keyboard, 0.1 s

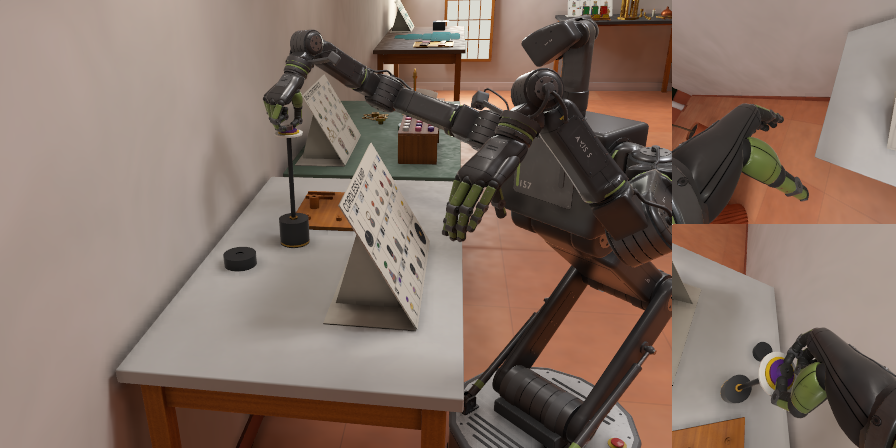R -132 409 1534, 0 100 0, -62 0 -79, 9, tips 17 30 106, 18 64 108, 7 44 67, -10 40 60, -21 40 54. L 213 411 951, 0 100 0, 82 0 57, 96, tips 15 12 123, 21 -106 124, 4 -106 125, -13 -107 122, -28 -104 102. Base. Camera 708, -1 40 92, 100 3 0

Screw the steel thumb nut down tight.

R> d1 e10 x9 thumb 0 1 -1 index 0 -1 -1 middle 0 0 -2 ring 0 0 -1
